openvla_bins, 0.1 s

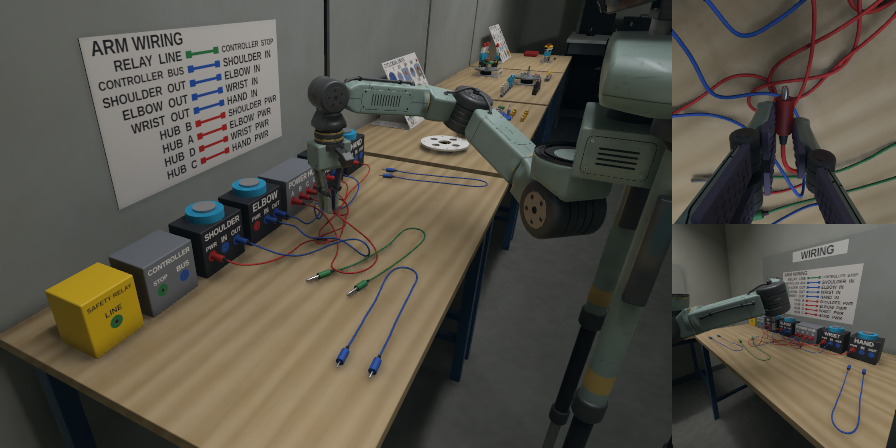R -14 -50 1063, 1 89 46, 85 -24 46, 13. Base. Camera 547, 0 -89 -46

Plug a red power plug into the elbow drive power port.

107 136 122 128 105 116 1 128 128 128
